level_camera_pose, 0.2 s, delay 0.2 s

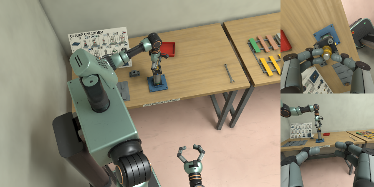R 144 1235 469, -5 3 100, 100 0 5, 34, tips 0 -26 129, 12 25 131, -12 25 131. L -8 1268 1030, 1 100 1, -37 1 -93, 17, tips 0 17 129, 12 -17 131, -12 -17 131. Base. Camera 2317, -7 84 54, 100 9 0
R536809367495503600600500505034t500500500i500500500m500500500 L498817507501600501463501407017t500500500i500500500m500500500 B500500500

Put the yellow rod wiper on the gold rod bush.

L498819507501600501463501407002t500498499i500501499m500503498
